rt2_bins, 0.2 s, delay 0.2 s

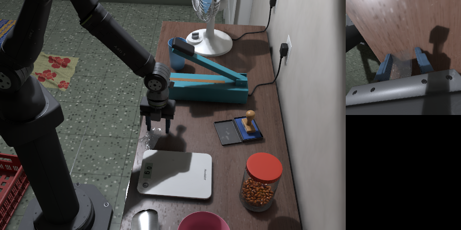R 396 313 833, -1 -1 -100, 76 65 -1, 53. Camera 1104 -221 1759, -55 46 -70, 64 77 0

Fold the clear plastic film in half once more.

0 131 126 128 127 127 101 132
